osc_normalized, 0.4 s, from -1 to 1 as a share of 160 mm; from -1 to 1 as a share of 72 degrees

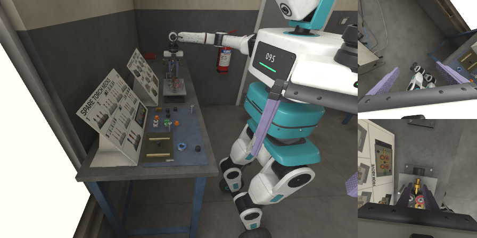R 421 -606 110, 0 0 -100, -100 8 0, 36. L 306 378 323, 0 0 -100, 76 -65 0, 128. Base. Camera 532 523 542, -11 -80 -59, -99 13 1

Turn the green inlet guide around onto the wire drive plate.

[0.028, 0.315, 0.105, 0.000, 0.000, 0.000, 0.44, 0.000, 0.000, 0.000, 0.000, 0.000, 0.000, -1.00, 0.000, 0.000, 0.000]
